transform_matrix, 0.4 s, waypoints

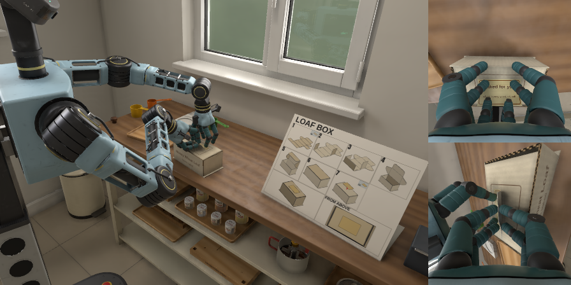R 546 33 102, 73 3 -68, -68 -8 -73, 1, tips 18 -10 129, 19 7 128, -19 11 129, -19 -8 128. L 600 37 93, 8 1 -100, 14 -99 0, 39, tips 18 28 131, 19 -27 131, -19 -27 131, -19 27 131. Base. Camera -47 -911 718, 52 71 -48, 81 -58 2
right matrix: 0.077 -0.678 0.731 0.546 -0.996 -0.077 0.034 0.033 0.033 -0.731 -0.681 0.102; gripper: 0.001; thumb: 0.018 -0.010 0.129; index: 0.019 0.007 0.128; middle: -0.019 0.011 0.129; ring: -0.019 -0.008 0.128
left matrix: 0.987 0.138 0.079 0.600 0.138 -0.990 0.011 0.037 0.080 0.000 -0.997 0.093; gripper: 0.039; thumb: 0.018 0.028 0.131; index: 0.019 -0.027 0.131; middle: -0.019 -0.027 0.131; ring: -0.019 0.027 0.131
base: 0.000 0.000 0.000

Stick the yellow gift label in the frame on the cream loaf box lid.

right matrix: 0.078 -0.679 0.730 0.537 -0.996 -0.077 0.035 0.031 0.032 -0.731 -0.682 0.102; gripper: 0.000; thumb: 0.019 -0.009 0.129; middle: -0.019 0.006 0.127
left matrix: 0.987 0.137 0.087 0.600 0.137 -0.991 0.012 0.037 0.088 0.000 -0.996 0.084; thumb: 0.018 0.027 0.131; middle: -0.019 -0.028 0.132; ring: -0.019 0.030 0.132
